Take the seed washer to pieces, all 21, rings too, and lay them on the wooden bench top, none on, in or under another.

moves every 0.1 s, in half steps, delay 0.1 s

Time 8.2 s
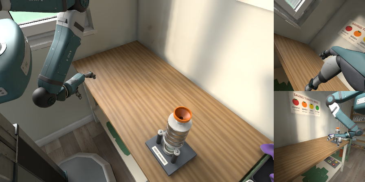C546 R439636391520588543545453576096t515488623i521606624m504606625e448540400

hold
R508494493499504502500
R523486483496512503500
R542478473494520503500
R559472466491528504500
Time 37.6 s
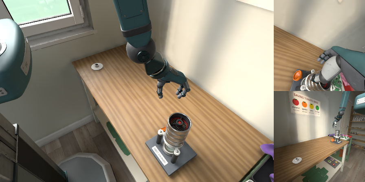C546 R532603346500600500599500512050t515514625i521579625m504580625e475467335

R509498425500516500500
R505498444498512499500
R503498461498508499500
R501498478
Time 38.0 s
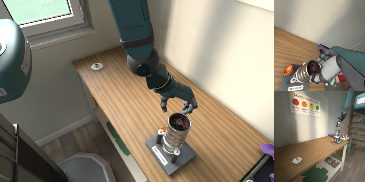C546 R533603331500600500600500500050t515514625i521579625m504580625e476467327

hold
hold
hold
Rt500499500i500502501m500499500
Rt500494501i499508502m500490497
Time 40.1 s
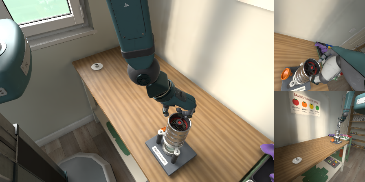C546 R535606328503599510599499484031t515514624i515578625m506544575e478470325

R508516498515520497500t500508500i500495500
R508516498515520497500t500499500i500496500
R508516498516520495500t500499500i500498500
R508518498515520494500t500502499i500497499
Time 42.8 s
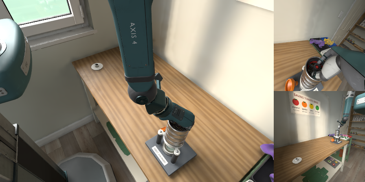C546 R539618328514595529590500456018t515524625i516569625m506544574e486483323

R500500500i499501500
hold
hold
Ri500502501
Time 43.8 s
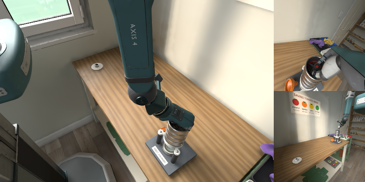C546 R539618328514595529590500456010t516529624i516565625m506544574e486483323

Ri499503501m500500501
Rt500496501i500503501
Rt500497501i500502501
R500502500i500502500
R500504500
hold
R500500500t499499500
Ri500499500
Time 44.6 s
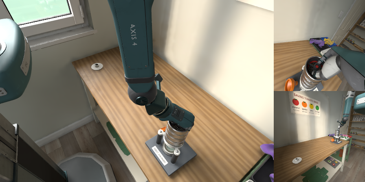C546 R539618328514595529590501456014t516527625i515568625m506544574e486484323

hold
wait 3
Rt500506500i500495500
hold
Rt500506500i500495500
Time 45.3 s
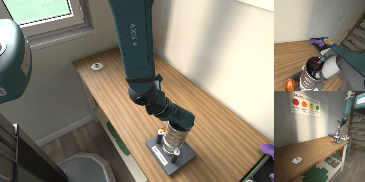C546 R539618328514595529590501456013t515527625i515566625m506544574e486483323

Rt499502499i500498499
Rt500506498i501494498m500500499
Rt500510497i501490497m500500497
Ri502490497
Rt500508498i501492498m500500497
Rt500505499i501495499m500500497
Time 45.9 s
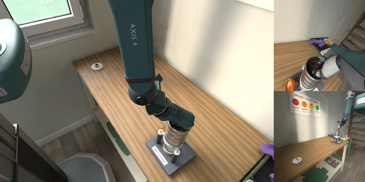C546 R539618328514595529590501456008t515530624i515563625m506544572e486483323

Rt500504499i500496499m500500497
Rm500500497
R500498500
R500496500
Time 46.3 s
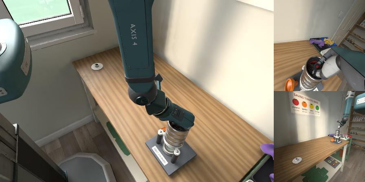C546 R539618328514595529590500456009t515530624i515564625m506544568e486483323

R500494500
R500492500
R500492500
R500492500
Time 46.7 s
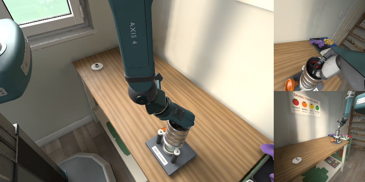C546 R539618328514595529590501456009t515530624i515564625m506544567e485483323

R500494500
R501492498t501505499i501495499m500500501
R500492500t501506499i501494499m500501500
R500492500t501507498i501493498m500500499
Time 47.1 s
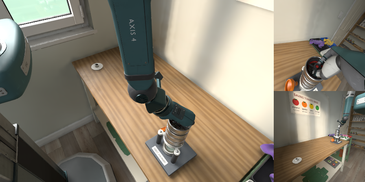C546 R539616328514595529590500456009t515530624i515564625m506544568e485481323

R500494500t501508498i501492498m500500498
R500496500t501509498i501491498m500500497
Rt501510497
Ri502491497m500501498
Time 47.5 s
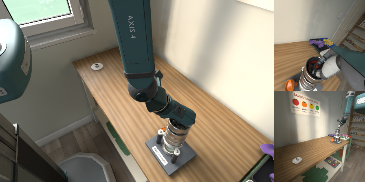C546 R539615328514595529590500456008t515530624i515563626m506544565e484480323

hold
Rt501509498m500500499
hold
hold
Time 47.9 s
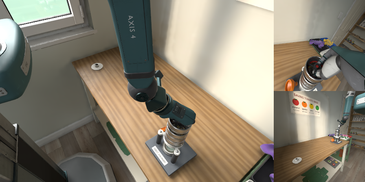C546 R539615328514595529590500456008t515531624i516563625m506545563e484480323

hold
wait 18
R500488500
R499478502
R500470509500498500500t502510498i500491498
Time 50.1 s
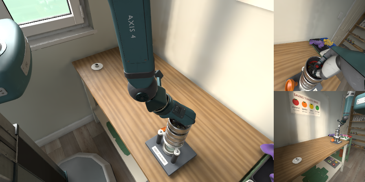C546 R539614328514595529590500456008t515530624i516563625m506545563e484480323

R497470521500496500500
R498480542500490500500
R495494559500486500500
R494502570500484500500
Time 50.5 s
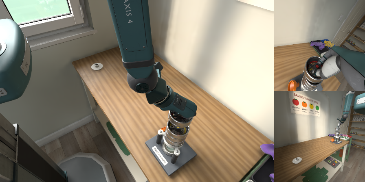C546 R539609332513595530591500459008t516531625i515564626m506545563e481475326

R492502573500484500500
R494502574500484500500
R494502574500484500500
R494504574500484500500
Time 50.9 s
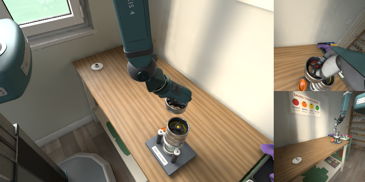C546 R538609346510595531595500470008t516531625i515564626m506545563e481476334

R494504574501484498500
R490504572501486498500
R484506571502486501500
R480510571502484501500
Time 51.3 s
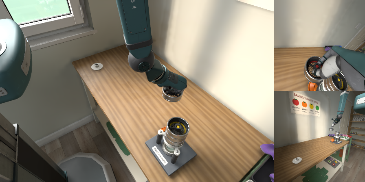C546 R536610363506595532598500482008t516531625i515564626m506545563e481477344

R478514570500484500500
R473516567500484500500
R469518565500486500500
R466520563500486500500
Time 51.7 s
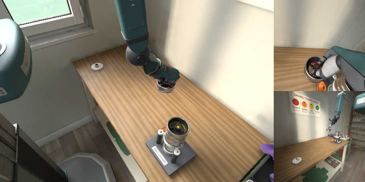C546 R532613375503595532600500492008t516531625i515564626m506545563e480479350

R464518562500486500500t500508497i502490497
R466518563500484500500
R466518563500484500500
R466520563502486501500
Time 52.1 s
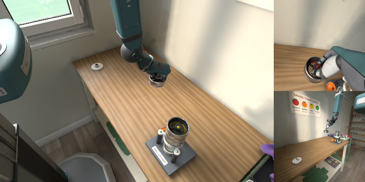C546 R525617388499595532600500502008t516531624i516563625m506545563e479483359

R466522563502486501500
R468522562500484500500
R468522562500484500500
R467520562500486500500
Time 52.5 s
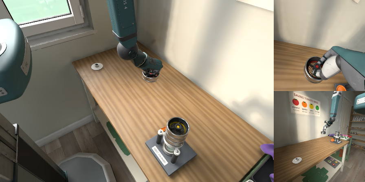C546 R518622400495595532599500513008t516530624i516563625m506545563e476487367

R466518559502486501500
R464518558500486500500
R465518561501486498500
R465518561501486498500
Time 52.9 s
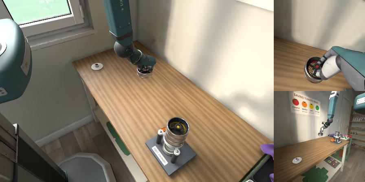C546 R511626413492595531597501523008t516530624i516563625m506545563e473491375

R466518563500486500500
R466518563500486500500
R467518564500486500500
R468518562500486500500
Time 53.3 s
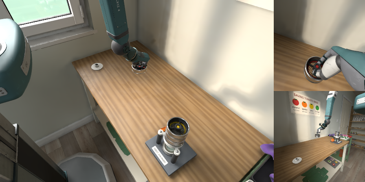C546 R505630425489595530594500534008t516530624i516563625m506545563e469496382

R465520561500486500500
R463518560502488501500
R461518559502488501500
R458518557500486500500
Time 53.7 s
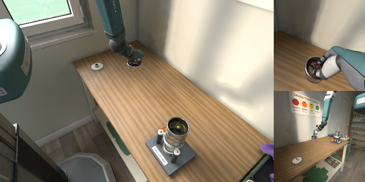C546 R498634438486595529590500543008t516530624i516563625m506545563e464501389

R453518554500486500500
R447516551502486501500
R442516544502486501500
R441514538500486500500
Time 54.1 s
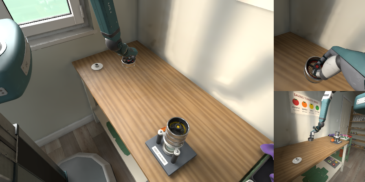C546 R488638449483595527586501551008t516530624i516563625m506545563e458506395

R439516533500486500500
R437516532502486501500
R434514533502486501500
R434512533500486500500
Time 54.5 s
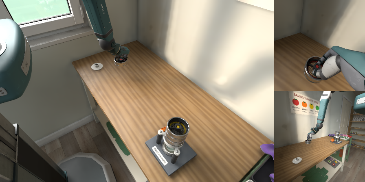C546 R476642457481595526580500559008t516530624i516563625m506545563e452509400

R435510531500486500500
R436510534502486501500
R435512535502486501500
R436514534500486500500
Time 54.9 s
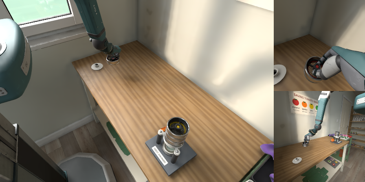C546 R463644463478595524574500567008t516530624i516563625m506545563e444512404

R437514532500486500500
R437514532500486500500t502509498
R434514533502486501500
R434512533502488501500
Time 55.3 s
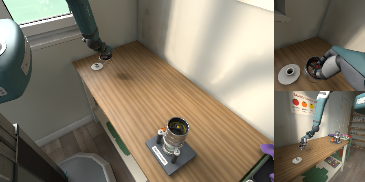C546 R450647470476595521567500574008t516530624i516563625m506545563e437516407

R434512533500488500500
R437514532500488500500
R441520529500488500500
R460530519500492500500
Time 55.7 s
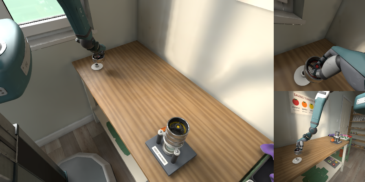C546 R437650477474595519560500580008t517530624i516563625m506545563e429520410

R479536509
R495532502
R500522500
R503512499
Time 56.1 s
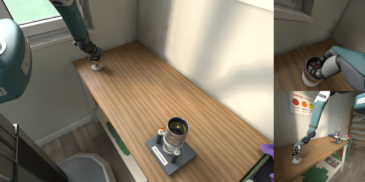C546 R431657480473595518557501582008t517530624i516563625m506545563e425528410

hold
hold
R500498500
hold
R500502500
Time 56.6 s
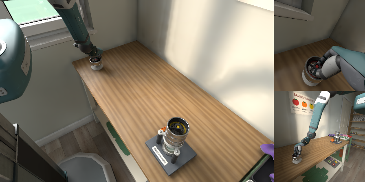C546 R432659480473595518557500582008t517530624i516563625m506545563e426529410

R499506502
R499508502
R499508502
R500508500
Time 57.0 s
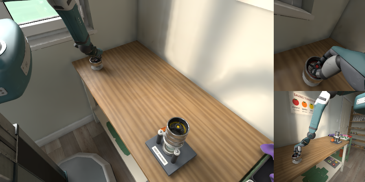C546 R432660480473595518557500582008t517530624i516563625m506545563e425531410

R500508500
R500508500
R500508500
R500508500
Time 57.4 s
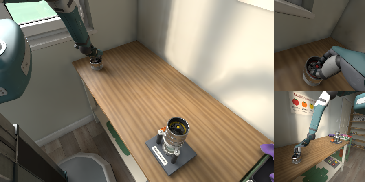C546 R432662480473595518557500582008t517530624i516563625m506545563e425533410

R500508500
R500508500
R500508500
R500508500
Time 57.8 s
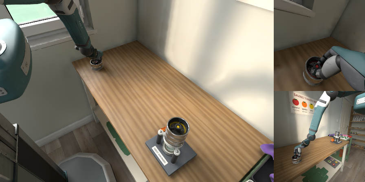C546 R432664480473595518557500582008t517530624i516563625m506545563e425535409

R500498500t500509498
hold
R500500500
hold
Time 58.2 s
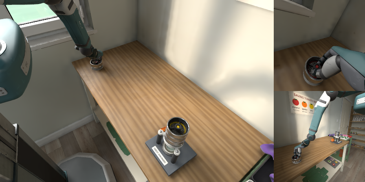C546 R432664481473595518557500582008t516530624i516563625m506545563e425535409

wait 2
Rt500507498i501493498
Rt500503499i500497499
Rt500499500i500501500
Rt500497500i500503500
Rt500496500i500504500
hold
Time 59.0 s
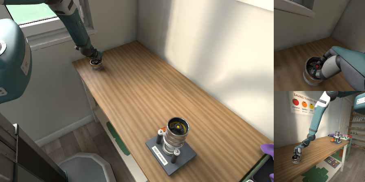C546 R431664480473595518557500582012t516528624i516565625m506545563e425535409

Ri500501500
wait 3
R501494498t500499500
R501488498
R500480500501498498500m500499503
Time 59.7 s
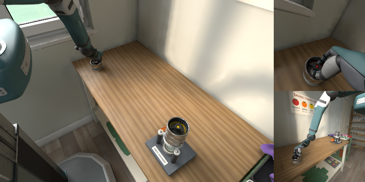C546 R432664480473595518557500582015t516526624i516567625m506545563e425535409

R500478500499496497500i500501500m500499507
R499482502498494495500t499500500m500499507
R497490501497490494500m500500503
R496494500496488491500m500500502
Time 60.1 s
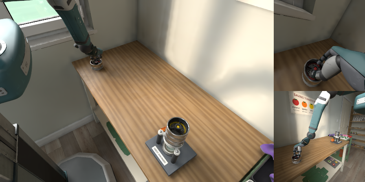C546 R432660480475595517555499584015t516525624i516568625m506543569e425531410

R497494501496486491500m500500502
R499496502496486491500
R499496502496488491500m500500502
R497496501496488491500m500500502
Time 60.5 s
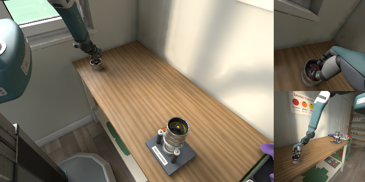C546 R431659480480597512546499589015t515525624i516568625m507543572e425529410

R497496501496486491500m500500502
R497496501496486491500
R497496501496486491500
R498496499496486491500
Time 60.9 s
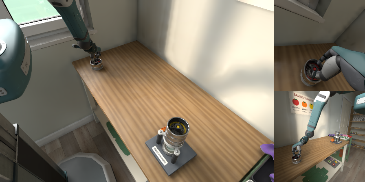C546 R431658481485599508538498592015t515525624i516568625m507543573e424528410

R497496501496486491500
R497496501498488492500
R497496501498488492500
R497496501496486491500
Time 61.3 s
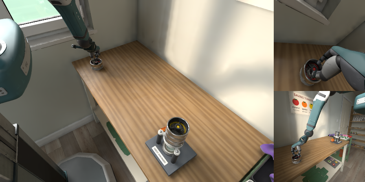C546 R431657481491600504529499596015t515525624i516568625m507543574e424527411

R496494503496486491500
R497496501498488492500
R498498499498490495500
R498498499497494496500
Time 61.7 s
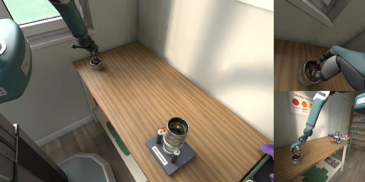C546 R431657481498600501520500598015t515525624i516568625m507543574e423526411

R499498502499496497500
hold
hold
hold
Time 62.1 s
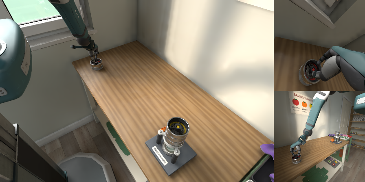C546 R430656481500600500517500599015t515525624i516568625m507543574e423526411

Rt500499500i499502500m500501501
Rt500492501i500511502m499501511
Rt500478502i500524502m498515535
Rt500469500i504530500m497537547
Rt500472497i504525496m498557536
Ri505514497m500543516
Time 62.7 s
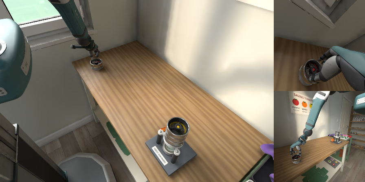C546 R430656481500600500517500599067t515499626i517596627m504567618e423526411

Rm501526502
Rt500497499m500512499
hold
Rm500503500
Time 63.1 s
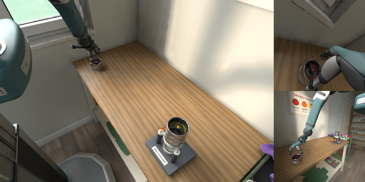C546 R430656481500600500517500599096t515488623i521606624m504603625e423526411

hold
hold
R501504498t500502501i500497501m500497500
R501512498
R501520498
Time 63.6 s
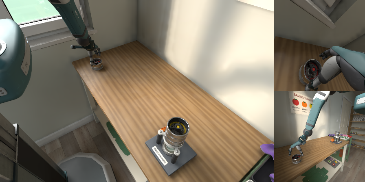C546 R430657481500600500517500599096t515489623i521604625m504605625e423526411

R500522500
R498526499t500501500
R498526499
R498522499
